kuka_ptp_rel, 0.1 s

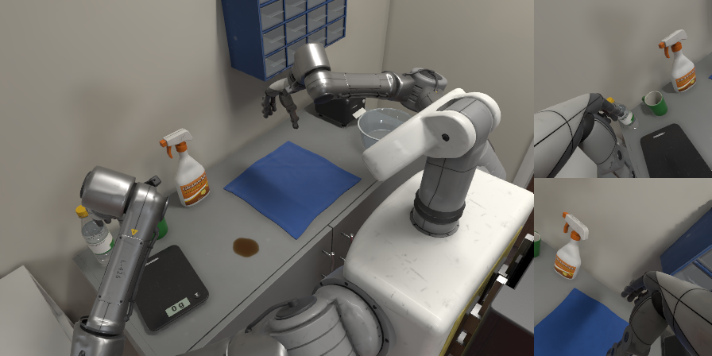R joints 57 63 -38 126 57 -94 65, 626 -246 262, 0 0 -100, 100 0 0, 90, tips 10 -2 134, 25 105 136, 6 104 135, -11 105 131. L joints 44 54 -18 128 52 -106 53, 606 289 255, 0 0 -100, -100 0 0, 104, tips 9 10 133, 25 -112 135, 7 -113 135, -11 -113 131. Torso joints 679. Camera -75 425 917, 56 -48 -67, -70 -71 -8

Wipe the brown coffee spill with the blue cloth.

R: PTP_REL {A1 -0.07, A2 0.08, A3 0.05, A4 0.13, A5 0.03, A6 0.00, A7 0.04}
R: GRIP(82.8)
R: SET_thumb({thumb_x 0.1, thumb_y -11.1, thumb_z -0.9})
R: SET_index({index_x -0.1, index_y 4.6, index_z -0.9})
R: SET_middle({middle_x 0.0, middle_y 1.3, middle_z 0.0})
